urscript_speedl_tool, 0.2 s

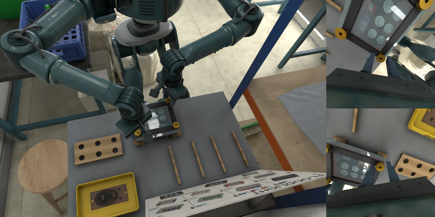R -75 659 283, 0 100 0, -69 0 -73, 33. L 40 658 422, 0 100 0, -58 0 82, 33. Base. Camera 738, 2 86 50, 100 -3 0

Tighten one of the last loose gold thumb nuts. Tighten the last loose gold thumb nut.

speedl(in_tool([0.001, -0.001, 0.000, 0.02, 0.02, -2.16]), a=5) # right
rq_move(178) # right
speedl(in_tool([0.000, 0.000, 0.000, 0.00, 0.00, -2.12]), a=5) # left
rq_move(178) # left
set_base([0.000, 0.000, 0.00])
